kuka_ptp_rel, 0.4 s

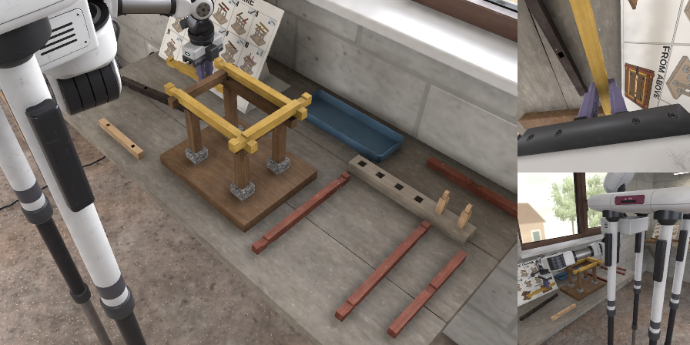R joints -78 84 104 95 97 76 65, 686 266 87, 0 0 -100, 99 11 0, 17. Torso joints 685. Base. Camera -31 -699 925, 48 51 -72, 72 -70 -1

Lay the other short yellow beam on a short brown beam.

PTP_REL {A1 -1.77, A2 2.64, A3 -4.78, A4 4.22, A5 -2.36, A6 4.52, A7 -16.99}
GRIP(0.2)
